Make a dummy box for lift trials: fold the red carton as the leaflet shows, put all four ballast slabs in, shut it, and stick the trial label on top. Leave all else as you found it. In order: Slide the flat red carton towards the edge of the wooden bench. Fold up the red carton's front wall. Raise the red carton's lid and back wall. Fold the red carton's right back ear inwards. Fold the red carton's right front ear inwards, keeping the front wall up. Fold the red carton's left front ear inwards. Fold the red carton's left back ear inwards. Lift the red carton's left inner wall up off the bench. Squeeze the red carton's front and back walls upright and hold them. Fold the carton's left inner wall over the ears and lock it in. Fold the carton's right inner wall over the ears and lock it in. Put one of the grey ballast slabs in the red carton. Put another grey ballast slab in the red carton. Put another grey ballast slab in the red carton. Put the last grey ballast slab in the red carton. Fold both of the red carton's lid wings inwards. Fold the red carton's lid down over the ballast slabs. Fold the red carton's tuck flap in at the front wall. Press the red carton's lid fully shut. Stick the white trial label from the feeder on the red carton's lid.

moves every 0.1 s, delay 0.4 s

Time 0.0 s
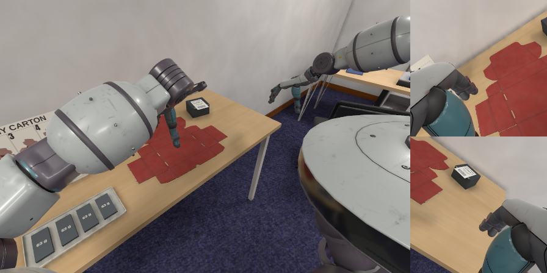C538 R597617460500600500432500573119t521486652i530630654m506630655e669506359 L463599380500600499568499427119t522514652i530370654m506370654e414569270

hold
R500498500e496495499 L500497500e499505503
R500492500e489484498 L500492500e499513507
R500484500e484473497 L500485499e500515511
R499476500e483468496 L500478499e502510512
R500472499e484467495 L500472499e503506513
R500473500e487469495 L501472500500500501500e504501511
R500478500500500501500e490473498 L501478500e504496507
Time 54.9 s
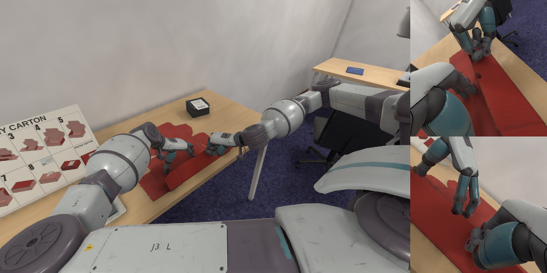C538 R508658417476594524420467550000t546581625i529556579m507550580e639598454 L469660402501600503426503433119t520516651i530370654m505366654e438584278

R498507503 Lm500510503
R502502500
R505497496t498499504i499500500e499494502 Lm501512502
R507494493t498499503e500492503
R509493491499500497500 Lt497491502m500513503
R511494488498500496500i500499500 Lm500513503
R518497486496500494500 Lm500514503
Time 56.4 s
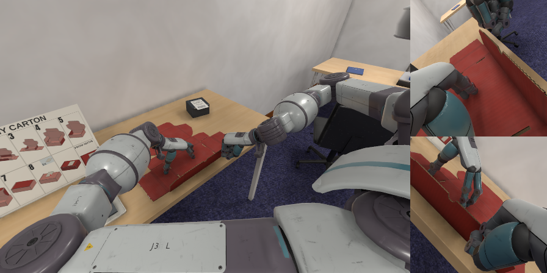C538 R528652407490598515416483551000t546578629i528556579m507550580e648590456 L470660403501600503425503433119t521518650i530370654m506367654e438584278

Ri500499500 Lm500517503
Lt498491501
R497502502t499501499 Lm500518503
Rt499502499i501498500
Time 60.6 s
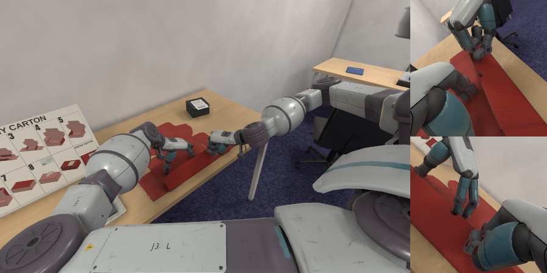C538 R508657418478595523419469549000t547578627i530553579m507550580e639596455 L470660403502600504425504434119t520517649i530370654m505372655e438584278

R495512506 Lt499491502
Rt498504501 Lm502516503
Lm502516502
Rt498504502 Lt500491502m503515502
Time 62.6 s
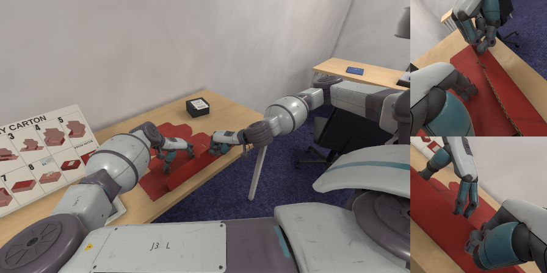C538 R512654413479595522418471550000t546579629i529555579m507550580e640595455 L469660403501600504426503433119t521516650i530370654m507371654e438584278

R520465526495493491500t501500498 Lm500509502
R510466528496493494500t500501498e530462502
R502479518i501499500
Lm501508503
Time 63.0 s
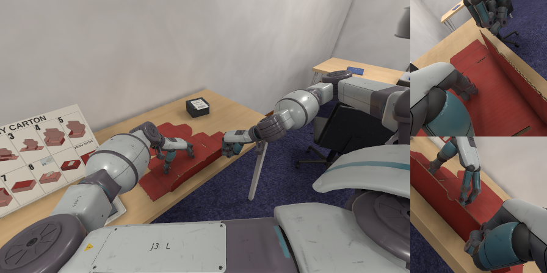C538 R528651410491598515414485549000t546578629i529555579m507550580e648589456 L469660403501600504426503433119t521516650i530370654m506371655e438584278

Ri500499500
Ri500499500
hold
R490502515500496499500t500502499 L499518498m500507503
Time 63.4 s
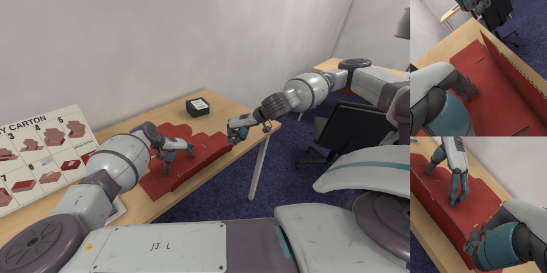C538 R533640417496599511410492543000t547578627i529554579m507550580e660576457 L469660403501600504426503433119t521516650i530370654m506371654e438584278

R479501535500491498500t499502499i501499500 L500507498498500499500
R471499550499487497500e498485501 L497498501
R469498554499485497500e494483502 L493491507498499500500t501495501m501507501
R470497553499485498500e488484502 L485489516t501499501
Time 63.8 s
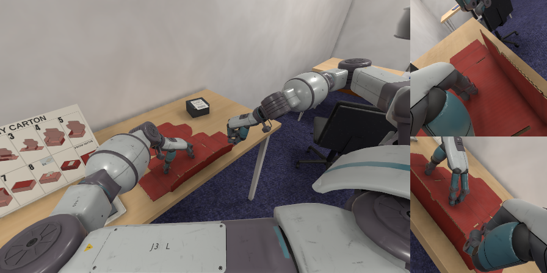C538 R533640417497599510410492543000t547578627i529553579m507550580e660576457 L469660403501600504426503433119t521516650i530370654m506371655e438584278

R470500552499485498500e483487503 L478492524t501504501m500496498
R468502552499484497500 L472498529t501504500m500493498e502500531
R465506551500484496500 L470502531t501503500e503502533
R463507549500484496500 L469501532m500496499e505503533
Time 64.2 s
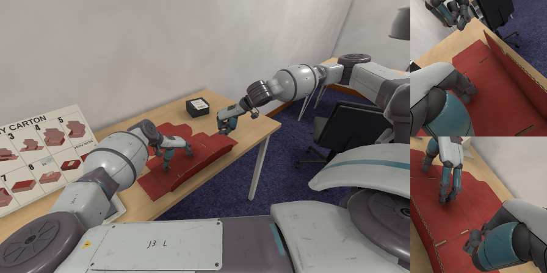C538 R522640437500600509403497525000t547578627i530553579m507550580e659571457 L467658404502600502426503432115t520509652i530370654m506377657e438583278

R463511546501483496500 L470502531e506504535
R462510545501482496500 L470500531e507502536
R463514544502482495500 L470501531e509504538
R462514543502483494500 L471502530e510503538
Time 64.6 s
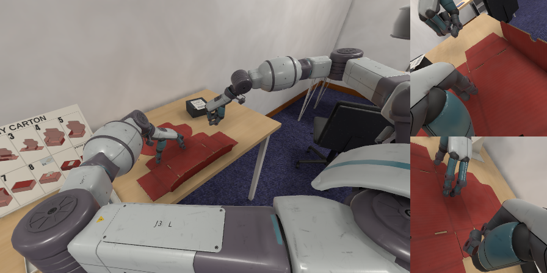C538 R509641457503600509400503503000t547578627i530553579m507550580e649566459 L456656416502600501426503432119t521513652i530370654m506371655e439583289

R462514542502483494500 L473503528e511502538
R467520536502485495500 L479507521
R474528528502488497500 L489511512
R484535518503492498500 L497515503
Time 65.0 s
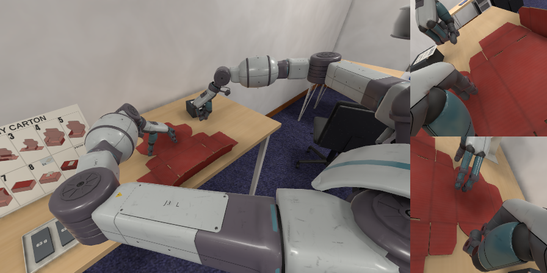C538 R495645476508599510403510478000t547578627i530553579m507550580e628570458 L444656429503600501426503433119t521513652i530370654m506370655e442585304

R494537508 L500515500
R499531503502499499500 L500516499
R501524501 L501521499m499500500
R499514501 L500524499
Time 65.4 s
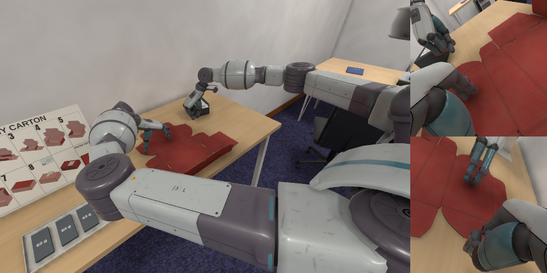C538 R482654489512599512410516460000t547578627i530553579m507550580e601578452 L437660437502600501426503432119t521514652i530370654m506370655e447586317

Lm499499501
R498504503 Lt501497501
Rt499503499 Lm499498502
Rt498503498 Lt501496501
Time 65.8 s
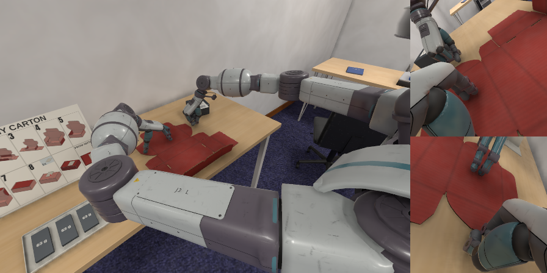C538 R482664490512598514411517458000t547578627i530553579m507550580e594585448 L438660437502600503427503432119t521516651i530370654m506371654e447588317

Lt502496501
R495504499500501500500t498503498 Lt502495502m499498502
R492503495t498504498 Lm499497502
R491502494
R491501495 Lt502495502
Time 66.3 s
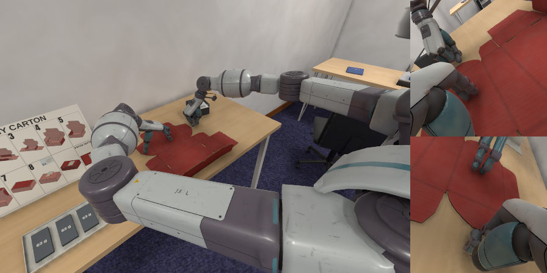C538 R482665490512598514411517458000t547578627i530553579m507550580e594586448 L438660437501600503427503432119t521516651i530370654m506371654e447588317

R493500498t499503498 Lt502495501
R494498499t499505496 Lm499497501
R495498500t499506495
Rt499507494 Lt502495502m499496501
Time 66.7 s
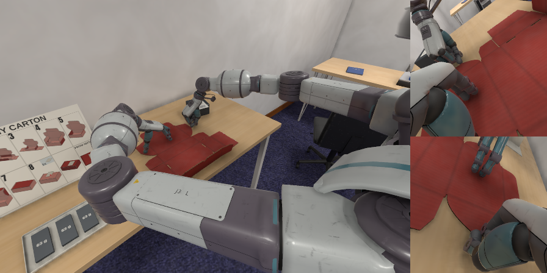C538 R480665488512598515410517459000t547578628i530553579m507550580e594586448 L438660437501600504427504432119t521515651i530370654m506370655e447589317

R495502500t499508493 Lt502497502
Re499495500 Lm499496501
Rt498509492 Lt502496502
Rt498510491 Lm499495500
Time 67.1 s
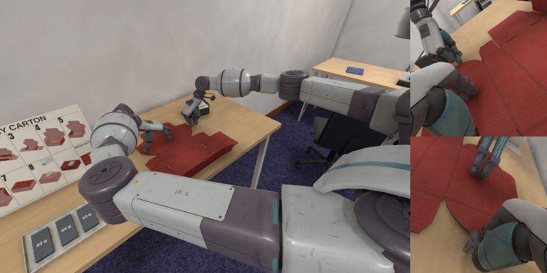C538 R480663487512598515410517459000t547576629i530553579m507550580e594585448 L438660437502600504426504432119t521514651i530370654m506371655e447589317

Lt503495502
R493503498t498511490 Lm498495500
R491502496 Lt503495502
R490500495t498512489 Lt503494502
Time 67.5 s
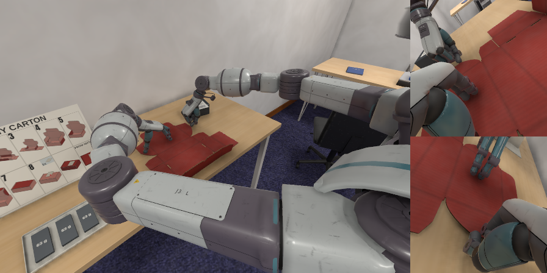C538 R480663488512598515410517459000t547576629i530553579m507550580e594584448 L438660437501600504426504432119t521515651i530370654m506371655e447589317

R489497495t499513488
R489495495t499514487
R489493494t499515486 Lm498494501
R488492493t499515485
R487492493t499516484 Lt503493502
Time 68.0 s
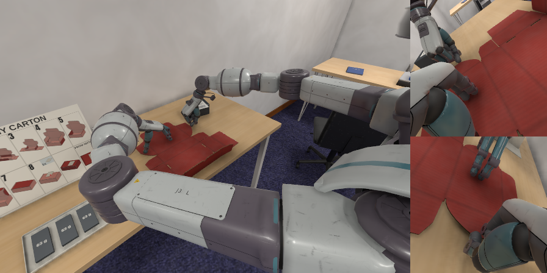C538 R480662487512598515411517459000t546576630i530553579m507550580e594584448 L438660437501600504426503432119t521515651i530370654m506371654e447589317

R486493492t499517484
R485495491t499517484
R490500496500502500500 Lm499494500
R498507504499502501500 Lt504493502
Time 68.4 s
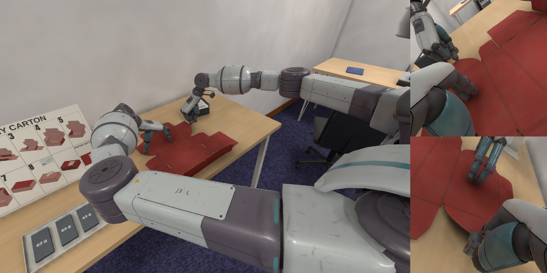C538 R479659487512598515411517458000t546576630i530553579m507550580e594582448 L438660437501600504426504433119t521515652i530370654m506370655e447589317

R506513511498502503500
R509515514498501505500 Lt504494502
R514514512497502508500t497512491e529512510 Lm499496500
R520513510496504509500t499503499i499499500e542510512
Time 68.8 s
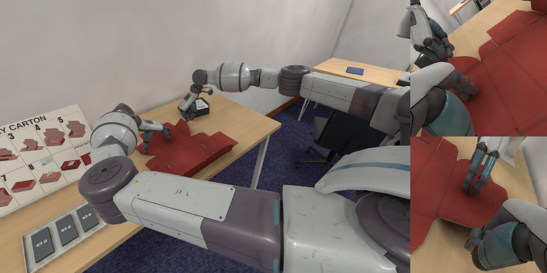C538 R476653484510599514410515458000t547581622i530554579m507550580e593580448 L437660436501600504426503432119t521513652i530370654m505369655e447588317

R531508503495507511500t499499502
R540501495495509512500t499498502i499499500 Lt503495502m498497500
R548493492494510513500
R551488494493508513500
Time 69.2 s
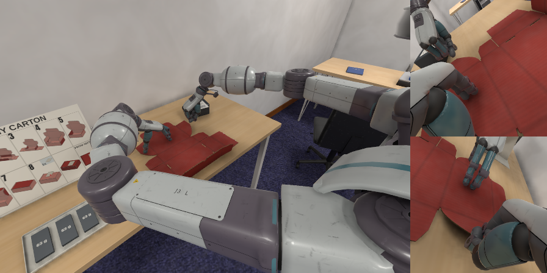C538 R481657487502599510409506460000t547582623i530555579m507550580e601584451 L437660437501600503426503432119t522513652i530370654m506368654e447588317

R550486509491505512500t500501500e570509500 Lm498496501
R546487525489501511500e550511497
R531492526491499507500t499502500i501498500e528510496
R513500515495499503500t499502499 Lm499496501
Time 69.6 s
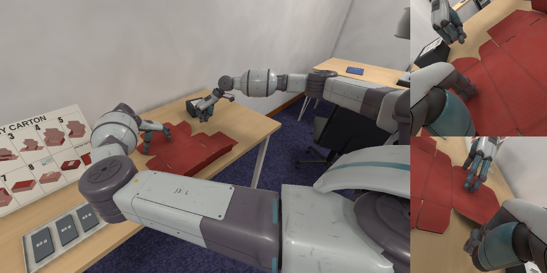C538 R495656485488599506405490470000t547579626i529554579m507550580e629588456 L437660437501600503426503433119t522514652i530370654m506369654e447588317

R500502505
R497504502i500499501
hold
hold
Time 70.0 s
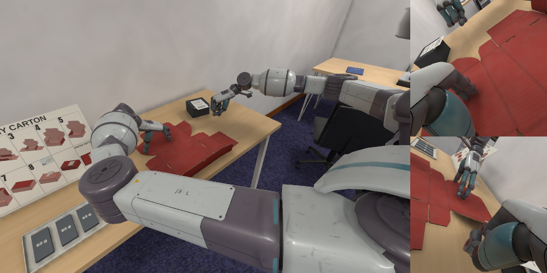C538 R514649490473596495407472476000t547578628i530553579m507550580e652591455 L438660437501600503426503433119t521514652i530370654m506370654e447588317

R498505503
R498506503
hold
hold
hold
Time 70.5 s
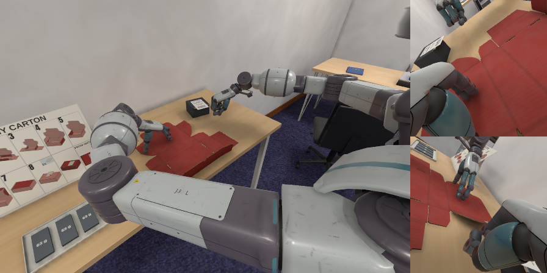C538 R514649490473596494407472476000t547578628i530553579m507550580e652592455 L437660437501600503426503433119t521514652i530370654m506369654e447588317

L501511501
L503499500m498497501e498494499
L513493491498501499500m499497501e493490485
L524489479e488490469
L532491466t499502500m501503500e486494456
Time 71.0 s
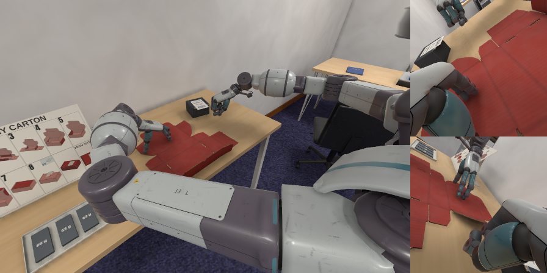C538 R514650490473596494407472476000t547578628i530553579m507550580e652592455 L437660437501600503426503433119t521514652i530370654m506369654e447588317

R501498498500500500500 L535494461t498504499m501503499e487494452
L537500459t497505498m501503499e490497451
L538502460500500499500t498503499e492497453
L538501460e494496455
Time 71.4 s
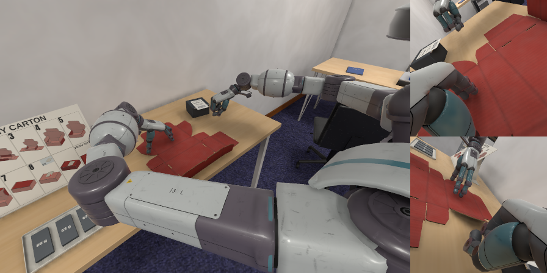C538 R513651492473596494407472476000t547578628i530553579m507550580e652592455 L442658434501600501426502433119t524509654i530370654m504366655e444585311

L539501459e495495458
L538501458e497496460
L537501460e499498463
L531505467e500498470
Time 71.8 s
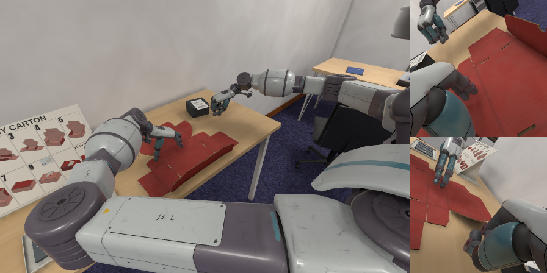C538 R513650491473596494407472476000t547578628i530553579m507550580e652592455 L456657417501600502426502433119t522513652i530370654m505370655e440583292

L524511475
L513516486
L504517495
L500519499
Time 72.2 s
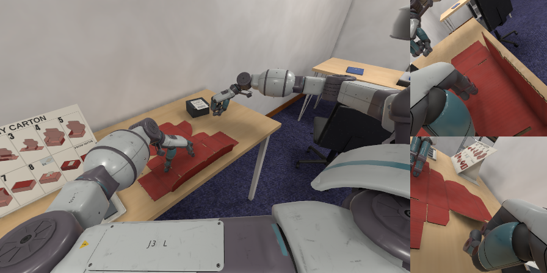C538 R513650491473596494407472476000t547578628i530553579m507550580e652592455 L471656401501600502426502433119t522514652i530370654m505370654e438581275

L500524499
L499525499
L499525499t501497501m501499502
Lm501498502
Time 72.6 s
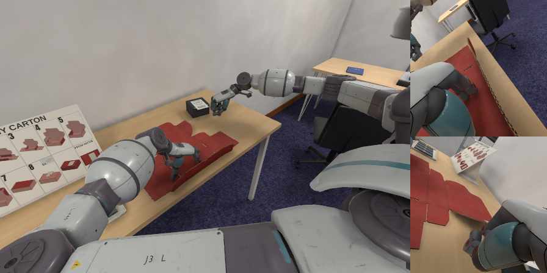C538 R513650491473596494407472476000t547578628i530553579m507550580e652592455 L478660394501600503426503433119t521515652i530370654m505370654e438582270

Lt501495502
Ri500499501 L498525498t501494502
Rt504505499i500498518m500499507 Lm500497503
Rt520518492i502524557m500506541 Lt502493502
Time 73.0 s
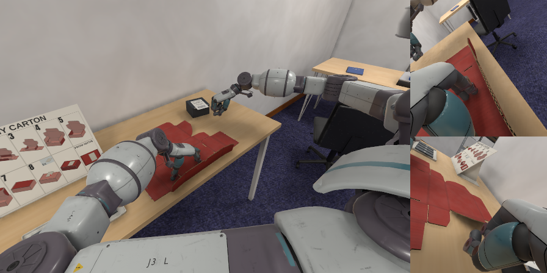C538 R514650490473596494407472476000t547578628i530553579m507550580e652592455 L478660394501600504426503433119t521517651i530370654m506371653e438583270

Rt528532480i508584563m499556574 Lm500497503
Rt521542469i510620527m499628547 Lt502493502
Rt504537469i505597491m499632506 Lt502492503m500497502
Rt493523480i500546478m500587472
Rt497508491i498512490m500528479 Lm499496502
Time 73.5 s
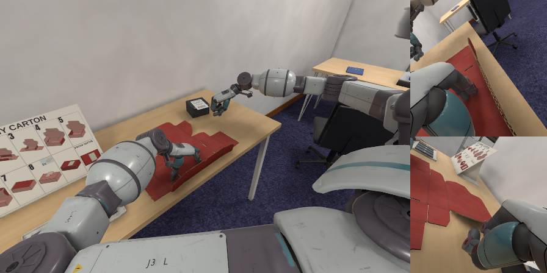C538 R514650490473596494407472476000t554581628i530551599m508548591e652592455 L478660394501600504426504432119t521516651i530370654m506371654e438583269

Rt498502499i500508492m500508492 Lt502492503
Rt521485506i501507493 Lm499496501
Rt525484503m500502498 Lt502492503
Rt526487495
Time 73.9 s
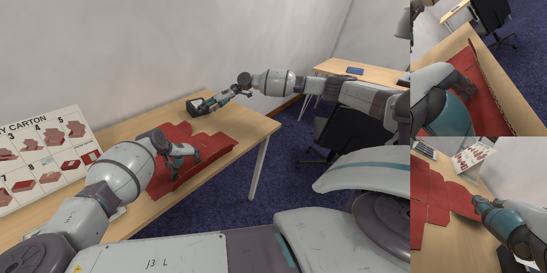C538 R514650490473596494407472476029t574626593i538668628m506681634e652592455 L478660394501600504426504433119t521516651i530370654m506370655e438583269

Rt525487489
Rt522487490 Lt502492503
Rt517487494
Rt515486495
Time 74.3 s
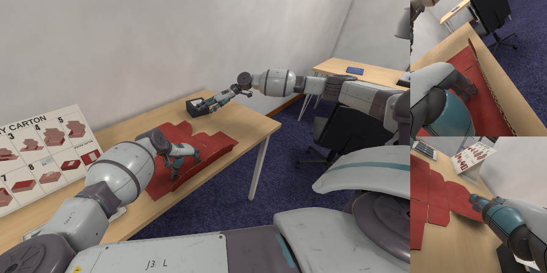C538 R514650490473596494407472476041t581622596i538676620m506689626e652592455 L478660394501600504426504433119t521515652i530370654m506370655e438583269

Rt517482493
Rt519478492
Rt517477491
Rt515477491 Lm499496500
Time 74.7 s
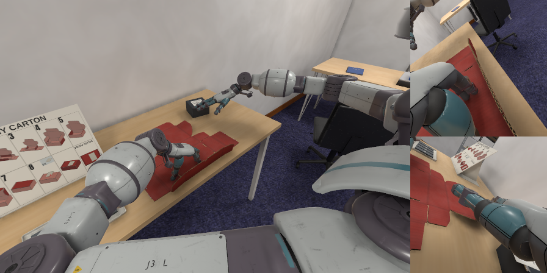C538 R514650490473596494407472476060t614603585i538677619m506690626e652592455 L478660394501600504426504433119t521514651i530370654m506370655e438583269

Rt513477490 Lt502492502
Rt511475489 Lt502491502m498496500
Rt509476489
Rt507477489
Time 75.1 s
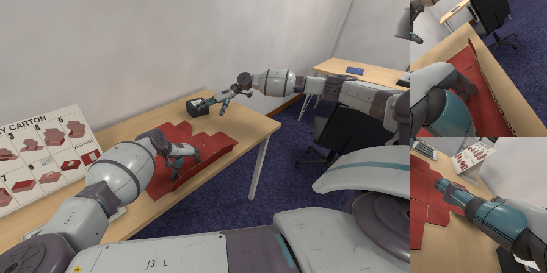C538 R514650490473596494407472476083t635580577i538677619m506690626e652592455 L477660394501600504426504433119t521514652i530370654m506370655e438583269

Rt505481491
R497503502t504481490 Lm499496502
Rt502479489 Lt502489504
Rt501477488
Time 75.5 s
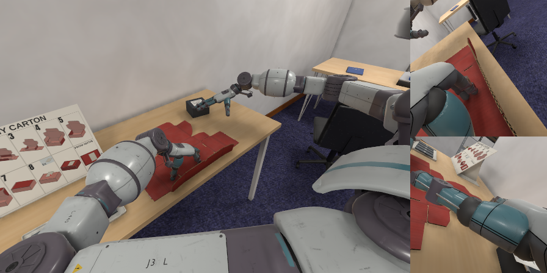C538 R514650490473596494407472476112t650552564i538677619m506690626e652592455 L478660394501600503426503433119t521515651i530370654m506369654e438583270

Rt500478489 Lt502488504
hold
R496516504499500501500
R494537507499500502500 Lm499497501
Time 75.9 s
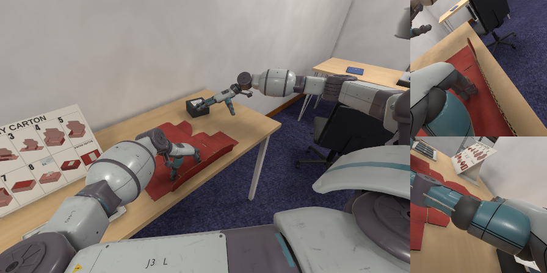C538 R514650490473596494407472476119t655531554i538677619m506690626e651592455 L478660394501600503426503433119t521515651i530370654m506369654e438583270

R492556509498500503500e486531492
R491561510498500504500e483534490
R490553507499500504500e482531490
R487540502
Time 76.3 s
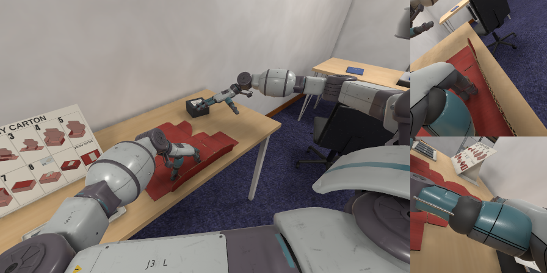C538 R513651490472596494407472476119t656511544i538677619m506690626e651593455 L477660394501600504426503433119t521514652i530370654m506369654e438583269

R484526499
R483518496
R483511494
R484507493 Lt503490503
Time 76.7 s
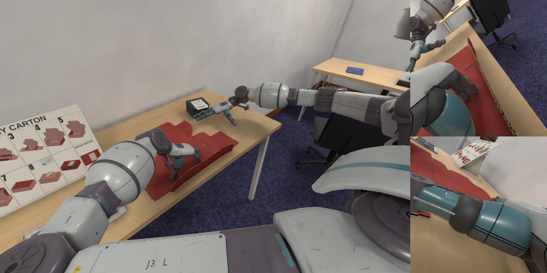C538 R511672493467594491409466476119t656509543i538677619m506690626e644606451 L477660394501600504426503433119t521514652i530370654m506369654e438583269

R484504491
R483504491m501499501
R486504493m501498502 Lm499498502
Re496497501
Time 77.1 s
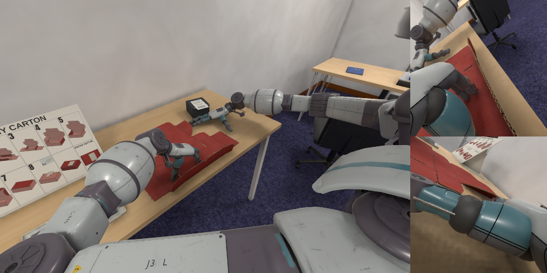C538 R505679491467594492409465476119t656509543i538677619m506690625e638611449 L477660394501600504426503433119t521514652i530370654m506369654e438583269

Rm500497503
hold
hold
R489503498500498499500m500498503
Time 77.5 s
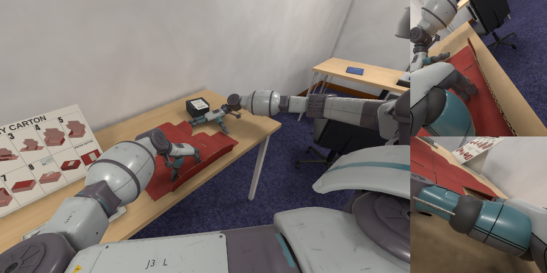C538 R499679487466594492409465477119t656509543i538677619m506690625e635611449 L477660394501600504426503433119t521514652i530370654m506369654e438583269

R479502494500497499500m500498504 Lm499498501
R473501491500496499500m500497504
R474500490500496499500m500498502 Lt503489503
R476496488500494499500m500499500e477494500
